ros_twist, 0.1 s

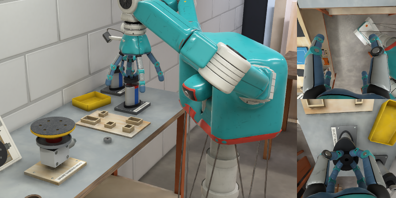R 231 -530 163, 0 1 -100, -2 -100 -1, 24, tips 0 -18 123, 19 0 122, 0 20 122, -19 0 122. L 417 276 418, 0 0 -100, 0 -100 0, 126, tips 0 73 123, 73 0 123, 0 -73 123, -73 0 123. Base. Camera 701 1379 801, -26 -90 -36, -96 28 1

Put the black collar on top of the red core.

right_twist: {linear: {x: 0.002, y: 0.000, z: -0.040}, angular: {x: 0.00, y: 0.00, z: 0.00}}
right_gripper: {position: 0.009}
right_thumb: {thumb_x: 0.000, thumb_y: 0.000, thumb_z: 0.000}
right_index: {index_x: 0.000, index_y: 0.000, index_z: 0.000}
right_middle: {middle_x: 0.000, middle_y: 0.000, middle_z: 0.000}
right_ring: {ring_x: 0.000, ring_y: 0.000, ring_z: 0.000}
left_twist: {linear: {x: 0.000, y: 0.000, z: 0.000}, angular: {x: 0.00, y: 0.00, z: 0.00}}
left_gripper: {position: 0.126}
left_thumb: {thumb_x: 0.000, thumb_y: 0.000, thumb_z: 0.000}
left_index: {index_x: 0.000, index_y: 0.000, index_z: 0.000}
left_middle: {middle_x: 0.000, middle_y: 0.000, middle_z: 0.000}
left_ring: {ring_x: 0.000, ring_y: 0.000, ring_z: 0.000}
cmd_vel: {linear: {x: 0.000, y: 0.000}, angular: {z: 0.00}}
